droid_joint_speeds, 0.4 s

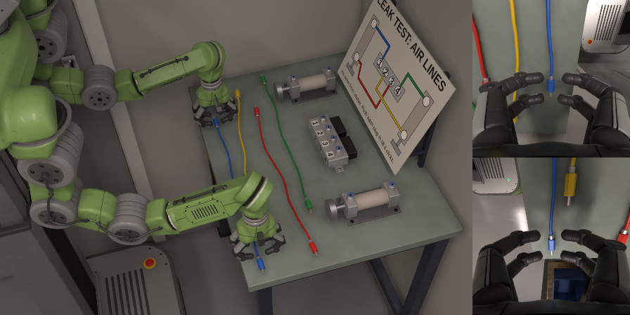R joints 15 -14 61 68 65 -154 50, 468 -304 39, 0 0 -100, 100 0 0, 28, tips 18 -22 130, 18 22 131, -18 22 131, -18 -22 131. L joints -5 -27 87 46 50 -134 54, 472 162 38, 0 0 -100, -100 2 0, 24, tips 18 22 130, 18 -18 130, -18 -18 130, -18 18 129. Torso joints 719. Base. Camera 308 -1031 1316, 11 63 -77, 97 -25 -6

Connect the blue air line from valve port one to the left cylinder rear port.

[0.02, 0.04, -0.25, 0.02, -0.36, 0.44, -0.36, 0.78, 0.000, 0.000, 0.000, 0.000, 0.000, 0.000, 0.000, 0.000, 0.000, 0.000, 0.000, 0.000, 0.01, 0.05, -0.26, 0.04, -0.16, 0.27, -0.17, 0.78, 0.000, 0.000, 0.000, 0.000, -0.008, 0.001, 0.000, -0.008, 0.001, 0.000, 0.009, 0.002, 0.005, 0.000, 0.000, 0.000]
